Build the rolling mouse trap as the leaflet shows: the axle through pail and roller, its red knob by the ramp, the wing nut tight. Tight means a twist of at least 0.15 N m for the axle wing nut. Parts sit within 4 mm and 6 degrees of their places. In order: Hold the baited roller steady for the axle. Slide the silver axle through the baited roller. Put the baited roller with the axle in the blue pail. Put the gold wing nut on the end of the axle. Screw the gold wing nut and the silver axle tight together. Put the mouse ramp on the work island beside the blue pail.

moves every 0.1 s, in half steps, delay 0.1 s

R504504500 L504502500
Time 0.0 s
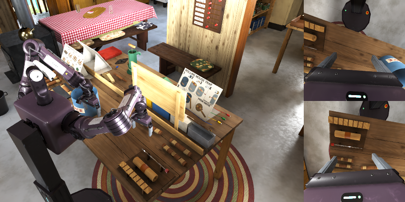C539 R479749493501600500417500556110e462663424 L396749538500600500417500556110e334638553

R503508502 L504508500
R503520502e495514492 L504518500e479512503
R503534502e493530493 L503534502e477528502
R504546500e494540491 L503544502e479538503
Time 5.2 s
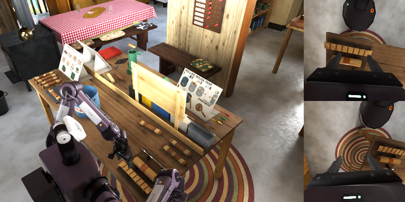C539 R519776398499597523408490539064e477695321 L453780460501600501423500564076e393667488

R495516535533446488500 L515514514502480497500
R497516536534450486500 L518516516502476497500
R497518538536452484500 L519516514502474497500
R501518540536452480500 L522516514500474496500
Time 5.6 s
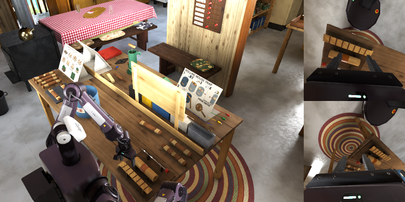C539 R519781408493586550400496493050e475701316 L458784463503600503412501547076e397669489

R503518542537454478500 L522516514500474496500
R505516545536456475500 L519516514502474497500
R503514549537456471500 L518516513502474497500
R504516547537456471500 L518516513500474496500
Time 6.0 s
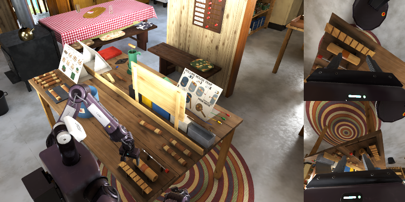C539 R520785418488571569410522462050e478706315 L463788466504600504404503528076e402673490

R504518550536456468500 L516514512500474496500
R505518553538456465500 L517514511499474497500
R503518552539458463500 L517516511500474496500
R502518553539458460500 L516518512500474496500
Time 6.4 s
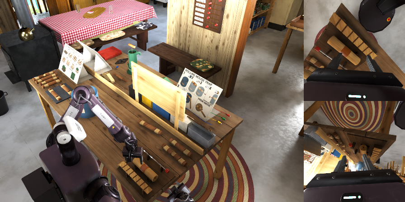C539 R522789428480556581433552447050e487716318 L467791469506600505401505510076e406676492

R501518555540460459500 L514516511500474496500
R501518555540462459500 L513516510500474496500
R502518553541464457500 L514516508500474496500
R503516552543466454500 L512518507500474496500
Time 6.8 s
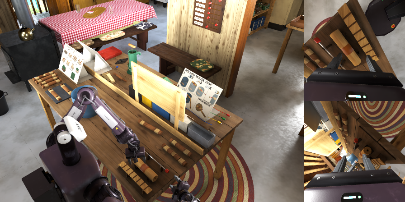C539 R523794440469538587470583453050e496732324 L471795471508599507401508490076e410680493

R504514547545468450500 L512516507500474496500
R503512542546468448500 L511514509500474496500
R501512536545470446500 L509516508499474494500
R501510533546472441500 L507518507499474494500
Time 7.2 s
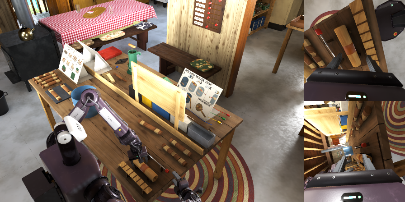C539 R524797450459521589514598484050e502748333 L474799472509599508405511470076e413684494

R500510531545472439500 L507516507499474494500e516514501
R500510526544472436500 L509514505499474494500
R499510521544472433500 L510514506500474496500
R497512517542472432500 L507516507499476497500
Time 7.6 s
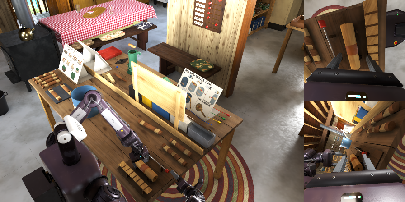C539 R525800455448513584557578523050e507753344 L477803474511599510414514452076e416687495

R496514514539472430500 L506514506499480497500
R493516515537472429500 L501510506500484496500
R488520516533472431500 L500506504500486496500
R484524518528472435500 L499506502499488497500
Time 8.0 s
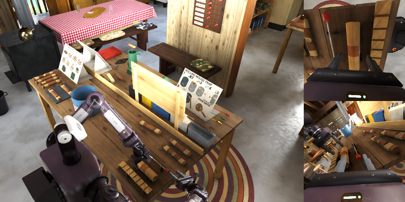C539 R524804459439521576578530555050e512748353 L478805475512599511421516440076e417690496

R485522517521476447500 L501508503499488497500
R488518512513482463500 L502508504499488497500
R492510505507492481500
R494502501501498494500
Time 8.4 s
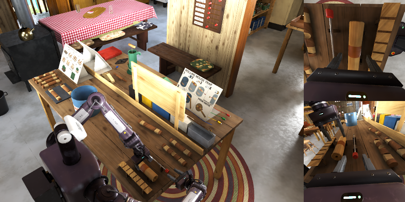C539 R522808462436530571574500567050e514745359 L479807476512599511426517434076e418691497

hold
R496496500
hold
hold
R494496501
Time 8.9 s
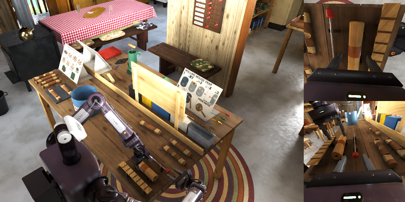C539 R522808461436531571574500567050e514744359 L479807476512599511426517435076e418691497

L496498500
hold
hold
hold
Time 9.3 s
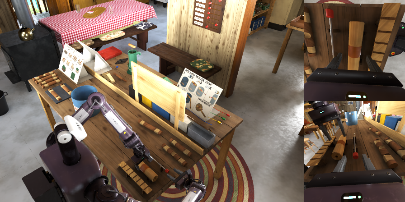C539 R521808462436531571574500567050e514744358 L479807476512599511426517435076e418691497

R492506509 L499520502498498499500
R487516518 L503540502
R484520523 L505548503
R485520521 L506544501
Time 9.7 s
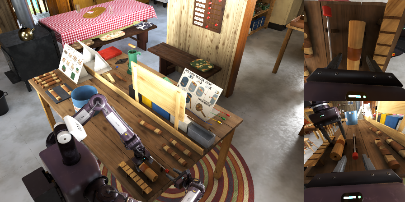C539 R519811465436531571574500567050e515746361 L480814476513599511427516434076e421696497

R484516518 L503542502
R482510517 L501540503e516536505
R481508516 L501536503e513544513
R482506514 L501532503e512540512
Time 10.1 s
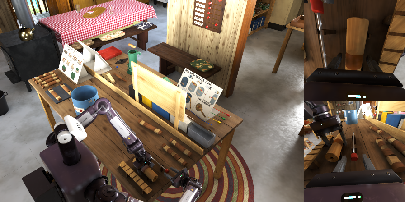C539 R516814469436531571574500567050e515749364 L481823477513599511427517434076e425704498

R488502509 L501518503e508522503
hold
L497498501
R498496499501498498460 L496498500500500500460
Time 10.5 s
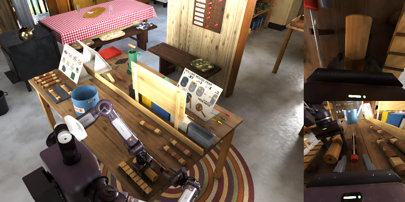C539 R515815470436531571574500567050e515749364 L481826477513599511427517434076e425706499

R497498501500498500460 L497498501500500500460
R497498501500500500460 L497500501500500500460
hold
L497498501500500500460
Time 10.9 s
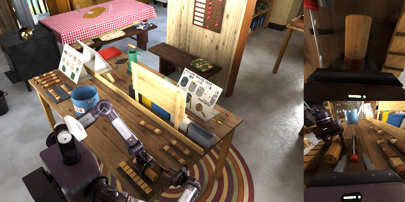C539 R515815470436531570574500567035e515749364 L481826477512599511427516434049e425706499

R496498500500500500465 L498498499500500500460
L497498501501500498490
L496498500501500498490
R497496501 L496494500500500500490
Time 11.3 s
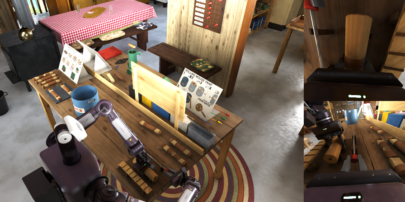C539 R515815470436530570574500567021e515749364 L481826477513599511427517434048e425706499

R498480499 L497476501
R498462499 L499454502
R498452496 L496444500
R497450493 L492442502
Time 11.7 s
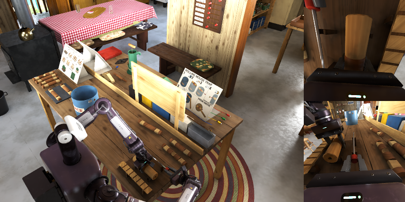C539 R515807469436531570574500567021e515746362 L481817477513599511427517434048e423701499

R502450489 L489444507
R507452481 L483446516
R514448469 L469440530500498500500
R519446458 L455430545
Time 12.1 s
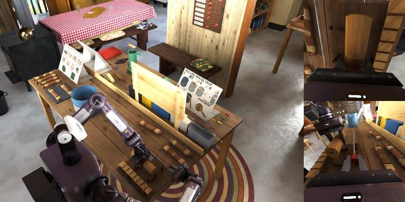C539 R518798465436531571574500567021e514741356 L478806481513599511427517434048e415693503

R521442447 L449428553
R524440442 L446428556e424456524
R525440440 L446430556e420460519
R523442439 L447432555e420468516
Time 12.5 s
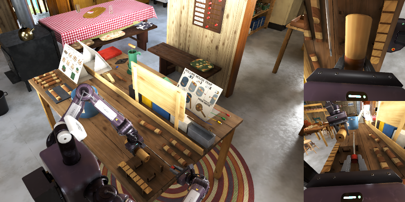C539 R524784451436531571574500567021e512735347 L465788494513599511427517433048e396683509

R521444443 L449434553e422476515
R521450447 L452436550500498500500e429494524
R518460459 L463450541e445504520
R512470472 L475464529
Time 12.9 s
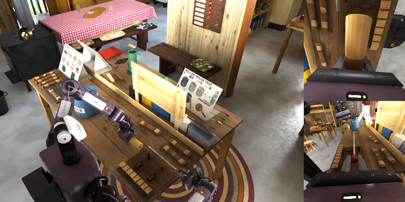C539 R529775441436531571574500567021e509730341 L457777503513599511428517433048e379680513

R505484484 L488480516
R501494494 L495492504
hold
hold
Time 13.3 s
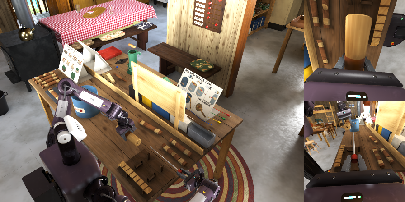C539 R530773439436531570574500567021e509729341 L456775505513599511428517433048e377680513

hold
hold
R496498500
hold
hold
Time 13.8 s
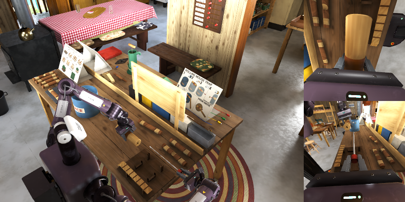C539 R530773439436531570574500567021e509729341 L456775505513599511428517433048e377680513

hold
R496498500 B501504501
B504510503
B506518505
B508525507
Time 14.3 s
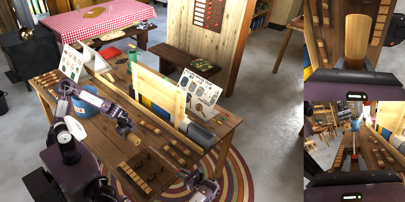C539 R529773442435530570574500568021e508729346 L454774508513599512428517432048e374680517

B511532509
B513538512
B515543513
B518549513
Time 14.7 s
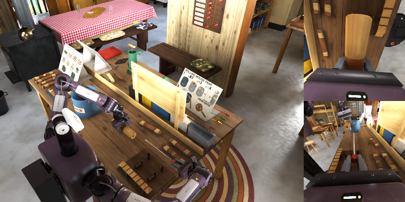C539 R518772464433530567571500571021e503729366 L442774526512599512431517430048e362680532

B521554513
L498506518497500501500 B522557515
L500506514 B523560519
B524564522
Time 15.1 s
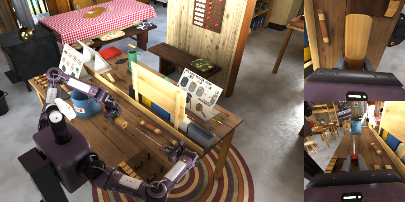C539 R504771490430531565568499573021e494729398 L425774550512599512434517427048e347681555

B524565520
B523565518
B522566517
B520566518
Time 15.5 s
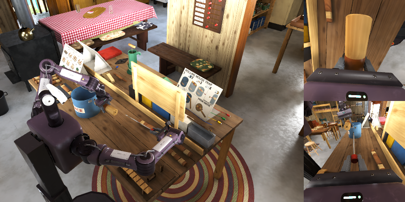C539 R487773531426531560563500578021e483729435 L403775585510599513439516423048e328681581

B520564518
B520562518
B518560519
B516556518
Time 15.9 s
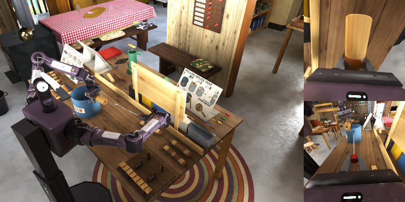C539 R466772563423531555558500581021e468729464 L380775612511599513443516419048e306680602

B515551516
B514545514
B513540512
B511534510
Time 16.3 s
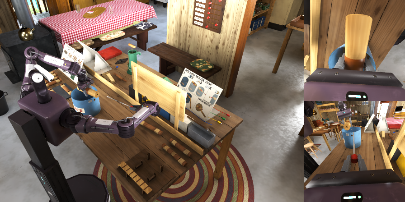C539 R450772584421531552555499584021e456729487 L362774630510599514447517417048e289680618

B509527508
B507520506
B505513504
hold
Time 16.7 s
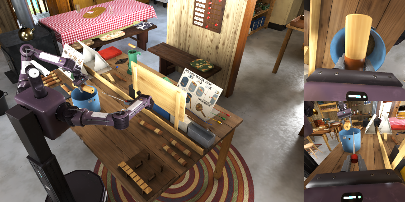C539 R442772595419531551553500585021e451729497 L354774639510599514449517416048e281680625

hold
hold
hold
hold
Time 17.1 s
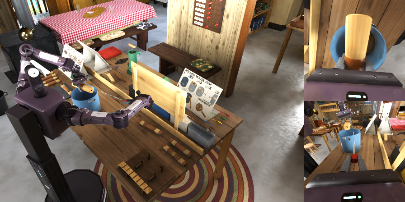C539 R443772594419531551553500585021e451729497 L354774638509599514448517416048e281680625

hold
hold
hold
hold
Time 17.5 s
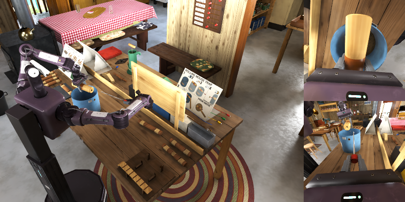C539 R442772595419531550553500585021e451729497 L354774639510599514449517416048e280680625

R500518488 L502522504
R493536477 L502542508501502503500
R489546472 L502550508e491526523
R488550469 L502548504e487534529
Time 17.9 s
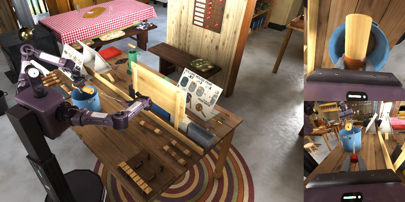C539 R441777592419531551553499585021e450731494 L354780639508599514448516416048e283683628

R485548474501500503500 L503548502e487532525
R484544483 L503548502
R485536493 L504546500
R486528500 L504546500e490528520
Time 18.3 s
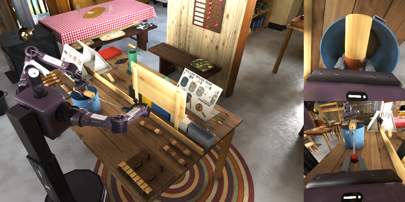C539 R437786587419530551553500585021e449733490 L353790640508599514448516416048e285690633

R486524508 L503542502e484536523
R488520512 L502532501e482528517
R493512507 L503518499
R502506501
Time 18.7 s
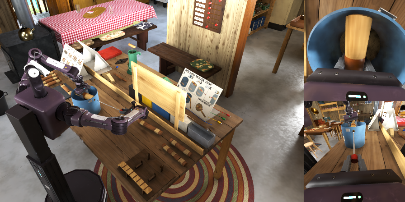C539 R433790589419530551553500585021e449734490 L354798640509599514448516416048e286695636

hold
hold
hold
hold
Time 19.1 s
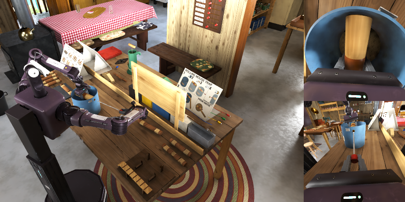C539 R433790588419530551553500585021e449734490 L354798640509599514448516416048e286695636

R505504503 L503502502
R508506503 L506504501
R511508502 L508506503
R508508503 L508504503
hold
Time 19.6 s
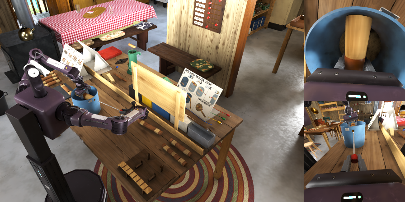C539 R434791589419530551553500585021e449734491 L354799640508599514448516416048e287696636

R504504500
hold
R504504500
R498504503 L502500501
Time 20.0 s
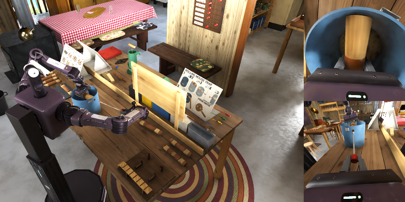C539 R434791589419530551553500585021e449734491 L354799640508599514448516416048e287696636

R490502505 L498498503501502498500
R485500505499502502500 L496498502
R483500504 L499500502500502500500
R485502505500502500500
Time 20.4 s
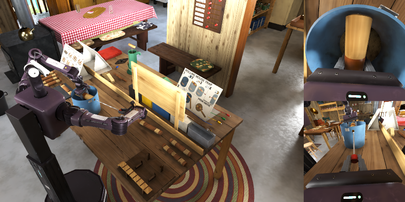C539 R430791590420530551554500584021e449735490 L353798640510599514447517417048e285695636

R489504507
R488504509
R488504512
R488504512
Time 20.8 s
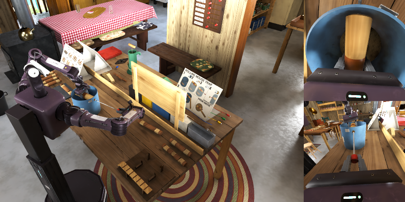C539 R427791591420530552554500584021e449735489 L353798640509599514446517417048e285695636

R489504510
R489504510
R489502510
R496502507
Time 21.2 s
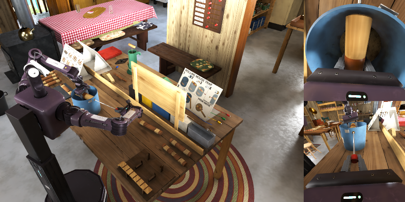C539 R423791594420530552554500584021e449735490 L353798640509599514447517417048e285695636

R501504503
hold
R504504500
hold
R489504510
